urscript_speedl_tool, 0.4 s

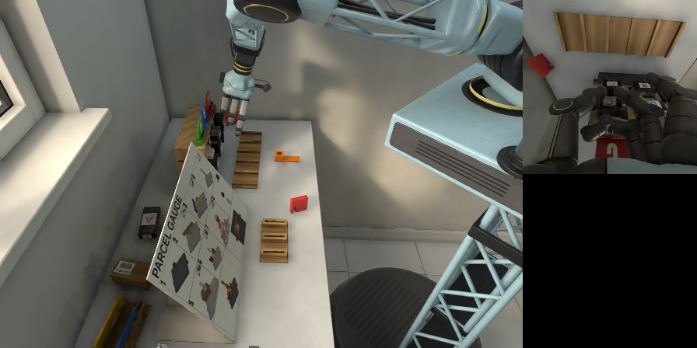R -105 669 1043, -24 97 1, -4 0 -100, 11, tips 0 -17 176, 30 67 179, 0 17 178, -30 -25 119. Base. Camera 840, 0 67 74, 100 0 0

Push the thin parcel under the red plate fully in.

speedl(in_tool([-0.017, 0.001, 0.002, 0.00, 0.00, 0.00]), a=5)
rq_move(236)
set_thumb([0.000, 0.000, 0.000])
set_index([0.000, 0.000, 0.000])
set_middle([0.000, 0.000, 0.000])
set_ring([0.000, 0.000, 0.000])
set_base([0.000, 0.000, 0.000])
